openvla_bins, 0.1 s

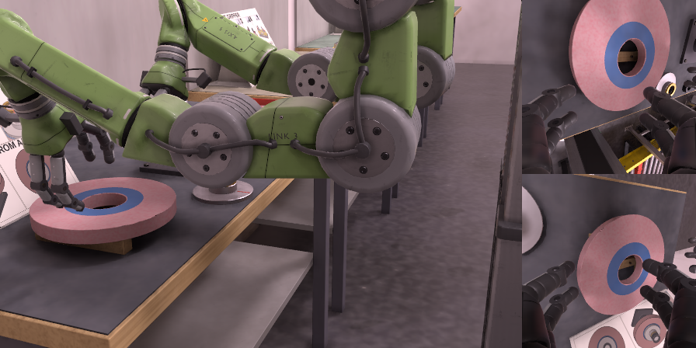R -196 -59 1118, -16 97 -16, -33 -20 -92, 79, tips 18 -47 147, 18 48 147, -18 48 147, -18 -48 147. L -273 6 931, 20 67 72, 31 -74 60, 79, tips 18 48 147, 18 -47 147, -18 -48 147, -18 48 147. Base. Camera 439, -2 -95 -33

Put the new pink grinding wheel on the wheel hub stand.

124 130 130 128 128 128 161 128 128 128 128 128 128 128 128 128 128 128 128 124 130 130 128 128 128 160 128 128 128 128 128 128 128 128 128 128 128 128 128 128 128
